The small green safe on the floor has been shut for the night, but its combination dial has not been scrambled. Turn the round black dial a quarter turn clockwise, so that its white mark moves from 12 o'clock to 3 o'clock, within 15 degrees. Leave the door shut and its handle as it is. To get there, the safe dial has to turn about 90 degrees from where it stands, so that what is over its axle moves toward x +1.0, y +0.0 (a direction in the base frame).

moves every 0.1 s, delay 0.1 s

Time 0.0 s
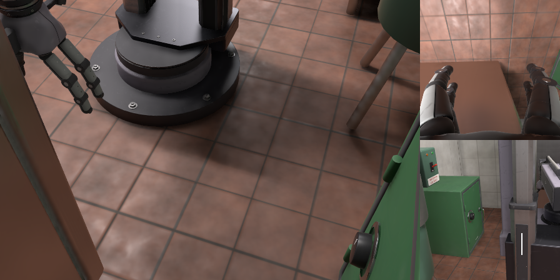C549 R434618387500600500594500467126t518426647i518574647m482574647r482426647e438557412

hold
R506500497499501499500t500506500i500494500m500494500r500506500
R516500493498502497500t500512500i500489500m500489500r500511500
R529500487496504495500t500511500i500489500m500489500r500511500
R540499482494505493500t500509499i500490499m500490499r500511499
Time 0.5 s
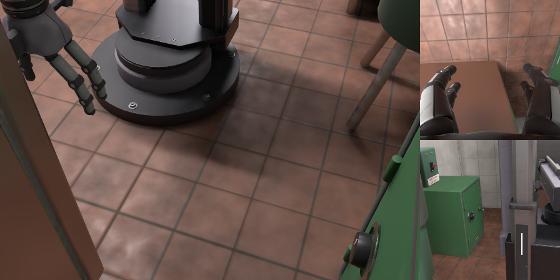C549 R438618385503600498594497465114t518435647i518565647m482565647r482435647e439557411

R547498479493506491500t500506500i500489500m500489500r500511500
R549497479493507490500t500505500i500489500m500489500r500511500
R549496478493507490500t500506500i500488500m500488500r500512500
R548495478493506490500t500507500i500490500m500490500r500510500
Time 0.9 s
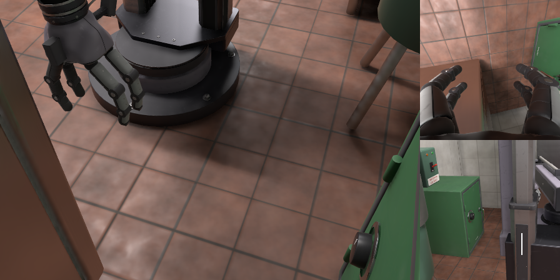C549 R458617376514598488589482457094t518443647i518553647m482553647r482447647e449557409

R548494478493506490500t500508500i500496500m500496500r500504500
R548493479493507490500t500508500i500497500m500497500r500503500
R548492479493507491500t500499500i500495500m500495500r500505500
R548491479493506491500t500509500i500479498m500479498r500521498
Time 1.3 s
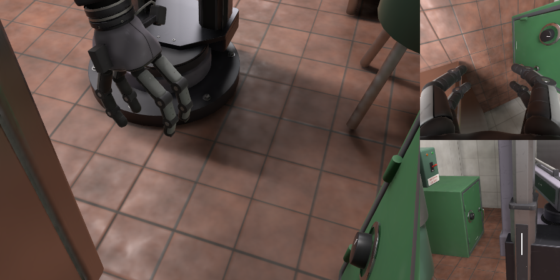C549 R479615367525594477581467452077t518452647i518546647m482546647r482454647e461557406

R549490478493506490500t500502500i500499500m500499500r500501500
R548489478493506490500t500508500i500495500m500495500r500505500
R548489479493506491500t500499500i500510501m500510501r500490501
R548488479493507491500r500493500
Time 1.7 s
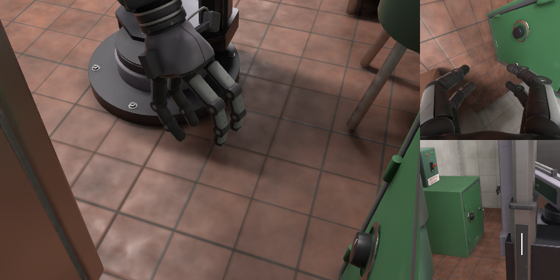C549 R499611358534588466571452449064t518457647i518538647m482538647r482463647e473557404

R547487479493507490500t500498500i500506500m500506500
R547486479493506491500
R542488482494505492500
R533490486495504494500
